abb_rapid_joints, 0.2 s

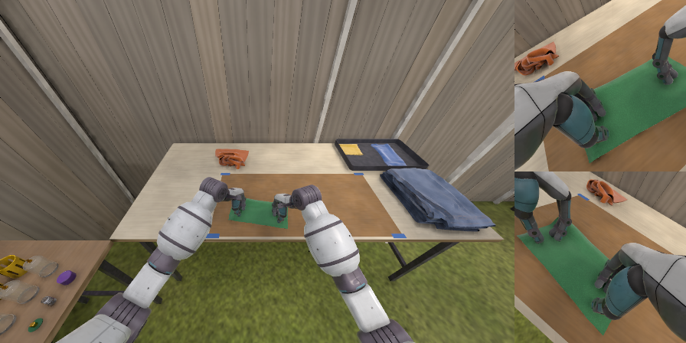R joints 19 16 -17 106 24 -80 13, 596 -102 825, -17 15 -97, 96 24 -13, 21, tips 21 37 153, 30 79 155, 6 78 154. L joints 26 20 -26 100 28 -77 19, 633 86 825, -18 -15 -97, -96 25 14, 21, tips 21 -37 153, 30 -79 155, 6 -78 154. Torso joints 563. Base. Head 0 42. Camera 117 0 1551, 74 0 -67, 0 -100 0
T_ROB_R: MoveAbsJ [19.1,15.9,-17.5,105.7,24.3,-80.3,12.9], vmax, fine, tool0;
T_ROB_R: g_MoveTo 21.3;
T_ROB_R: Set_thumb [21.2,36.9,153.1];
T_ROB_R: Set_index [30.0,78.8,154.6];
T_ROB_R: Set_middle [5.8,78.3,154.0];
T_ROB_L: MoveAbsJ [26.4,20.2,-25.8,100.0,28.4,-76.6,18.8], vmax, fine, tool0;
T_ROB_L: g_MoveTo 21.1;
T_ROB_L: Set_thumb [20.8,-37.0,153.3];
T_ROB_L: Set_index [29.9,-79.3,155.0];
T_ROB_L: Set_middle [6.1,-77.7,154.0];
Set_torso [563.4];
Set_base [0.0,0.0,0.0];
Set_head [-0.1,42.0];

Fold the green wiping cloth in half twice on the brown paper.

T_ROB_R: MoveAbsJ [18.2,15.7,-17.6,106.9,23.4,-80.5,13.7], vmax, fine, tool0;
T_ROB_R: g_MoveTo 22.4;
T_ROB_R: Set_thumb [21.4,36.4,153.1];
T_ROB_R: Set_index [30.0,78.7,154.5];
T_ROB_R: Set_middle [5.8,80.3,155.0];
T_ROB_L: MoveAbsJ [28.4,19.8,-26.1,97.3,29.8,-76.0,16.6], vmax, fine, tool0;
T_ROB_L: g_MoveTo 21.8;
T_ROB_L: Set_thumb [20.9,-37.0,153.3];
T_ROB_L: Set_middle [6.0,-79.1,154.7];
Set_base [0.1,0.1,0.0];
Set_head [-0.1,41.9];
